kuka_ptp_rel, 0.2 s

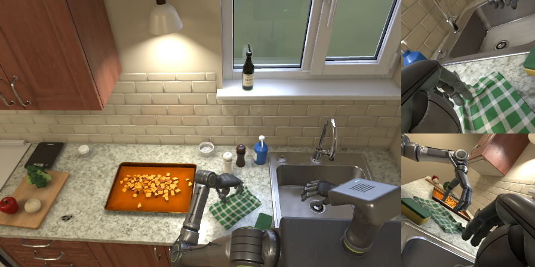R joints 14 4 101 74 -82 -62, 545 -39 988, 11 60 -79, 15 78 61, 40, tips 18 26 148, 25 84 149, 5 84 149, -15 85 145, -33 88 130. L joints 14 34 109 63 -84 -29, 562 322 985, 2 -8 -100, -63 78 -7, 71, tips 18 -11 148, 25 -100 149, 5 -99 150, -15 -101 145, -33 -107 130. Torso joints 875. Camera -384 311 2292, 73 11 -68, 9 -99 -7

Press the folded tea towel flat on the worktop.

R: GRIP(40.1)
L: PTP_REL {A1 0.05, A2 -1.16, A3 -1.40, A4 -0.59, A5 0.10, A6 -0.01}
L: GRIP(52.9)
L: SET_thumb({thumb_x 0.0, thumb_y -5.8, thumb_z 0.0})
L: SET_index({index_x 0.0, index_y 7.2, index_z 0.0})
L: SET_middle({middle_x 0.0, middle_y 7.1, middle_z 0.0})
L: SET_ring({ring_x 0.0, ring_y 7.1, ring_z 0.0})
L: SET_little({little_x 0.1, little_y 7.1, little_z 0.0})
